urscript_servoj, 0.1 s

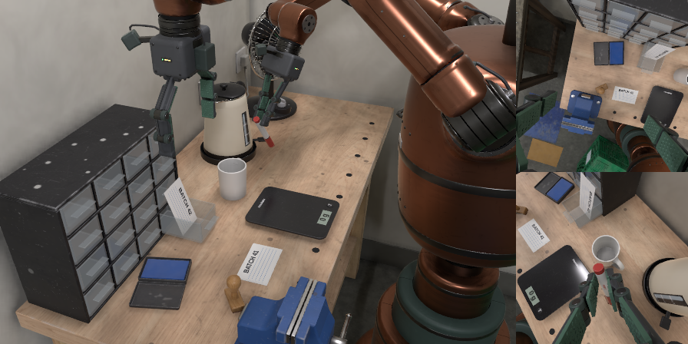R joints 107 54 -95 99 -73 49 -6, 570 11 220, 23 38 -89, 92 -38 7, 16. L joints 136 13 112 94 52 90 105, 526 471 408, 0 0 -100, 0 -100 0, 138. Torso joints 382. Camera 132 1133 823, 31 -78 -54, -93 -37 -1
servoj([1.8648, 0.9440, -1.6594, 1.7271, -1.2747, 0.8636, -0.0977]) # right
rq_move(225) # right
servoj([2.3742, 0.2231, 1.9488, 1.6490, 0.9076, 1.5780, 1.8345]) # left
rq_move(0) # left
set_torso([0.382])

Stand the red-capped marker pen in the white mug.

servoj([1.8343, 0.8570, -1.6333, 1.6209, -1.2772, 0.7119, -0.0210]) # right
rq_move(237) # right
servoj([2.3744, 0.2242, 1.9485, 1.6477, 0.9072, 1.5791, 1.8346]) # left
